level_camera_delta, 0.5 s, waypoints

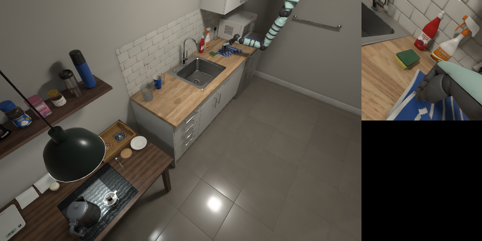R 557 1183 2162, 0 100 1, -83 -1 55, 0, tips 14 37 126, 21 49 125, 5 48 126, -11 47 122, -28 48 109. Base. Camera 1397, -1 77 64, 100 1 0

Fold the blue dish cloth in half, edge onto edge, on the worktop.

R456524529502507504501t502515496i499495498m500497498r500500500l500500500 B500500500
